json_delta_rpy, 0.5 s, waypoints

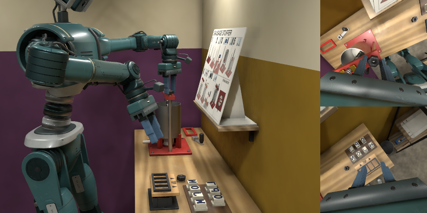R 392 -266 1026, 41 -10 -91, -23 -97 0, 40. L 400 227 1087, 0 0 -100, -52 -85 0, 37. Base. Camera 504 -1284 1326, -10 98 -20, 100 9 -1

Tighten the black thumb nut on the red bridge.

{"left": {"position": {"x": -0.1, "y": -0.1, "z": 0.0}, "rotation": {"roll": 0.0, "pitch": 0.0, "yaw": 7.5}, "grip": 0.39}}
